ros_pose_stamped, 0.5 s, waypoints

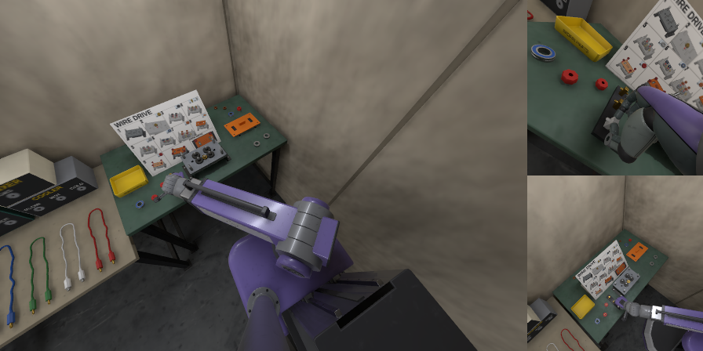R 554 335 29, 0 0 -100, 99 16 0, 0, tips 18 36 104, 19 58 104, 7 32 74, -8 28 67, -17 30 58. Base. Camera 15 141 826, 45 -23 -86, -46 -89 0
pose: {position: {x: 0.5539, y: 0.3350, z: 0.0292}, orientation: {x: 0.649, y: 0.761, z: 0.000, w: 0.000}}
gripper: {position: 0.0000}
thumb: {thumb_x: 0.0178, thumb_y: 0.0360, thumb_z: 0.1040}
index: {index_x: 0.0189, index_y: 0.0580, index_z: 0.1037}
middle: {middle_x: 0.0066, middle_y: 0.0317, middle_z: 0.0736}
ring: {ring_x: -0.0079, ring_y: 0.0283, ring_z: 0.0668}
little: {little_x: -0.0169, little_y: 0.0303, little_z: 0.0582}
base: {forward: 0.0000, left: 0.0000, turn_left: 0.000}

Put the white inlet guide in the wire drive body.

pose: {position: {x: 0.5648, y: 0.3236, z: 0.0829}, orientation: {x: 0.649, y: 0.761, z: -0.001, w: 0.000}}
thumb: {thumb_x: 0.0176, thumb_y: 0.0395, thumb_z: 0.1010}
index: {index_x: 0.0202, index_y: 0.0509, index_z: 0.0999}
middle: {middle_x: 0.0066, middle_y: 0.0317, middle_z: 0.0706}
ring: {ring_x: -0.0079, ring_y: 0.0286, ring_z: 0.0625}
little: {little_x: -0.0166, little_y: 0.0312, little_z: 0.0577}
